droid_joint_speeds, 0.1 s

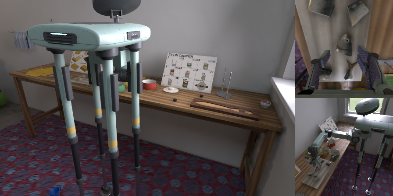R joints -17 103 -90 84 -78 92 13, 518 494 73, 0 0 -100, 100 -3 0, 72. Torso joints 603. Base. Camera -757 -588 548, 84 37 -40, 41 -91 2

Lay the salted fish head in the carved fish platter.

[0.04, -0.10, -0.09, 0.11, -0.10, -0.12, -0.01, 0.40, 0.001, 0.000, 0.000, 0.00]
